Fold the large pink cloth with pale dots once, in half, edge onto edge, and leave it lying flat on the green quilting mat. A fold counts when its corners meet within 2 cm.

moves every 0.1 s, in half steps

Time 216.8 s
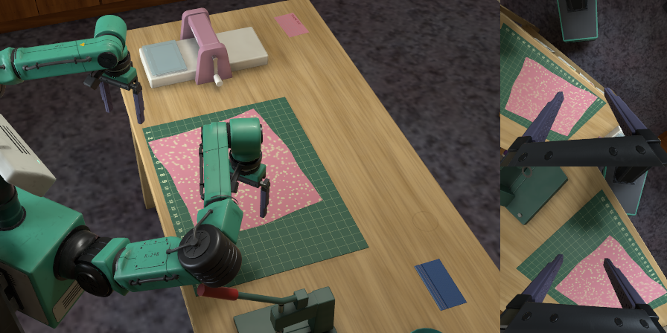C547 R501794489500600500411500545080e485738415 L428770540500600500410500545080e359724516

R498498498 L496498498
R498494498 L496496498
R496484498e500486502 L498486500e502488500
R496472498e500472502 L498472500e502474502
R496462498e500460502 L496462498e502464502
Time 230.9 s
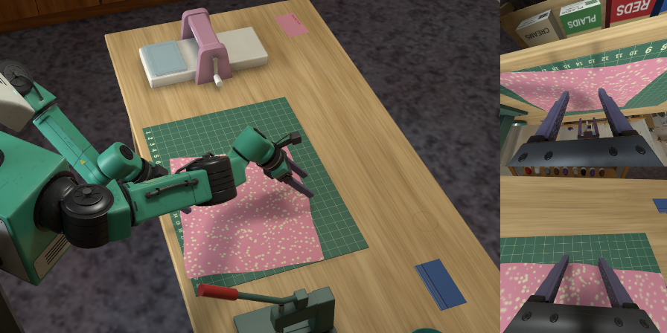C547 R542823531563577512518500402058e484740461 L464822516563577512482500598058e367738530

L496500502500500498500
hold
hold
R498496496
hold
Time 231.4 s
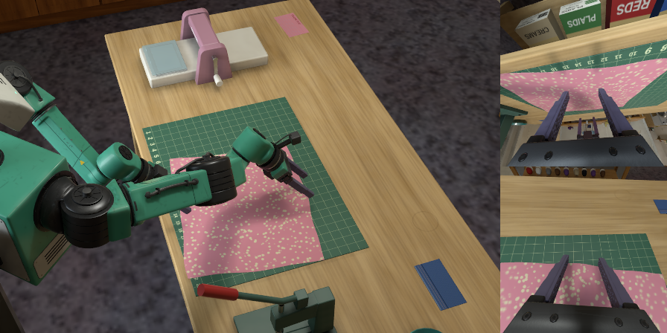C547 R542823531563577512518500402058e484740461 L464823517563577512482500598058e366738530

hold
L498498498
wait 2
L496498498
L496496498
hold
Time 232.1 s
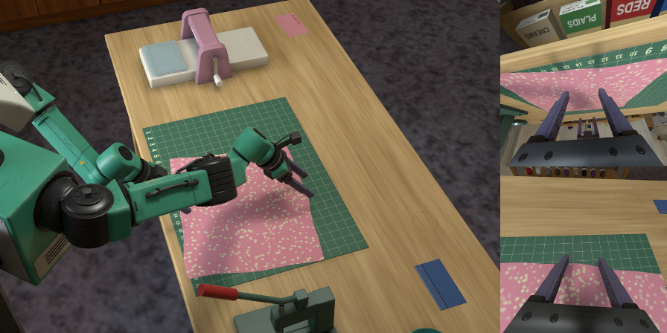C547 R542823531563577512518500402058e484740461 L464822516563577512482500598058e366738531

hold
hold
R493518493500502500500 L496518498500502500500
R491536489e488536503 L494538497500504500500e491544493
R493538493500502500500e484542503 L496540496e491546491
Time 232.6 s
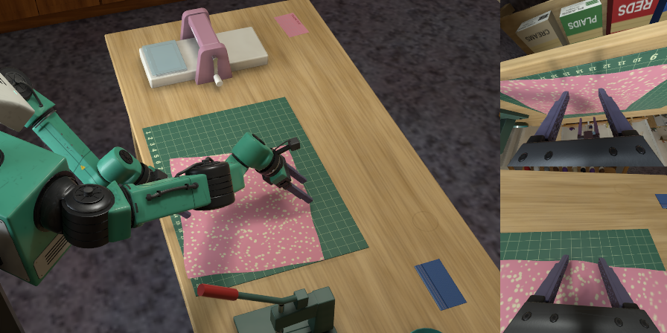C547 R542827530563577511518500402058e483743461 L464826516563577511483500599058e365743530

R495530494 L496532500e499534490
R496520498 L496522498e501522492
R496510498 L496512498e502512496
R496504498 Le502504498
hold
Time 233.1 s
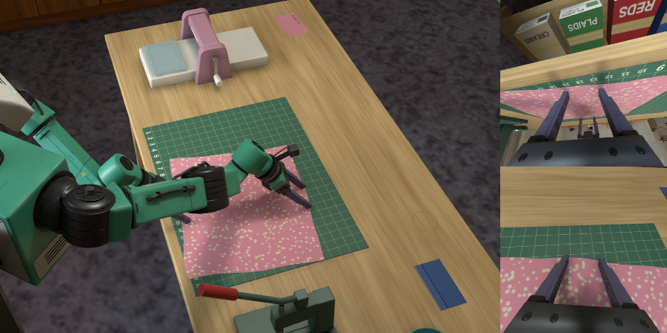C547 R542832529563577511517500401058e480748463 L463832516563577511483500599058e365748528

hold
hold
R500500498 L500500500
L500502500
L500502498
L502504500
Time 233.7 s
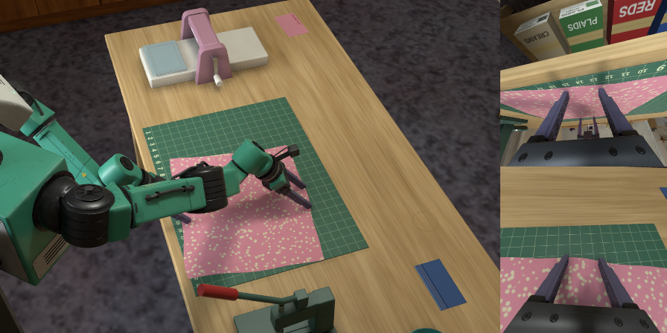C547 R542832529563577511517500401058e480748463 L463832516563577511483500599058e365748528

hold
R500502498
hold
hold
hold
R502502498 L498506500
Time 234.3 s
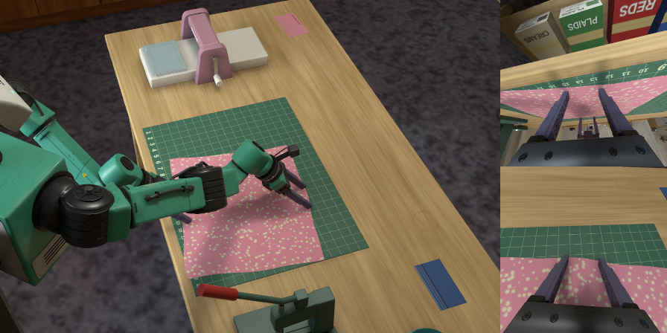C547 R542832529563576511517500401058e480748463 L464832516564576511483500599058e365748528

hold
R500502498500500500490 L498506500500500500490
R498502498500500500490 L500506500
R500502498500500500490 L500508500500498502490
R500502498500500500490 L498508500500498502490
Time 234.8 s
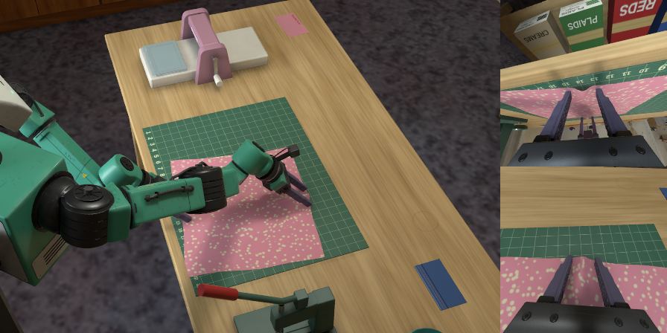C547 R542832529564576511517500401038e480749463 L464832516564576511483500599048e365749528

R500502498500500502490 L498508500500500502490
R500502498498500502490 L498508500500500502490
R500502500498500500490 L498508502500500502490
R500504500500500500490 L498508502500500502490
R500504498500500500490 L498508502500500502490
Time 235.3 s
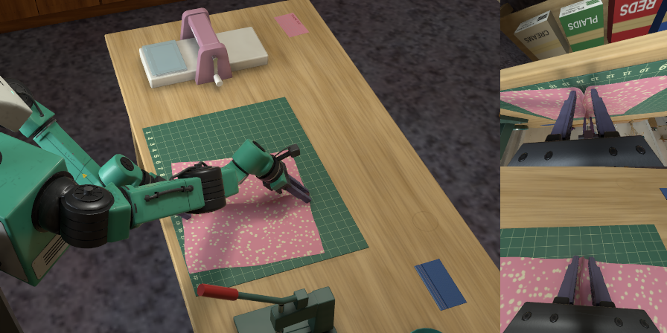C547 R542832529564576511517500401013e479749464 L464832516564576511484500599019e365749528

R500504498500500500491 L498508502500498502490
R498504498500500502493 L498508502500498502491
R498504496500500502495 L498508502500500502491
L500508500500500502495
L500508500500500502495
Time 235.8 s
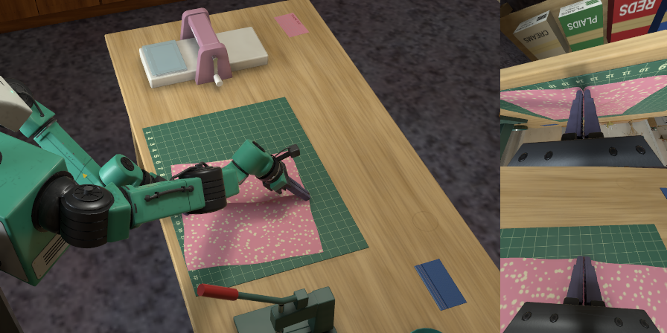C547 R542832529564576511517500401002e480749463 L464832516564576511483500599002e365749528

L498508500
R500498498 L498504500
R500486498e496486504 L498490500e502486498
R498466498e494468505 L498470500e502468498
R496450498e496456504 L498454500e502456498
R493448495e496456504 L496452496e502454500
